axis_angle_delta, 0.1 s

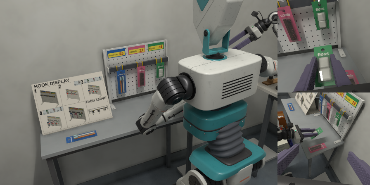R 288 -335 397, 53 58 -63, 76 -65 3, 128. L 456 -51 123, 96 -11 -27, -11 -99 -1, 34. Base. Camera -649 733 804, 80 -40 -45, -47 -88 -6

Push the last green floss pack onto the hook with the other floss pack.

right position: 0.0 0.0 0.0
left position: 1.1 -0.4 1.8; rotation: -0.15 -0.99 -0.01 8.8; gripper: 2.8
base: 0.0 0.0 0.0
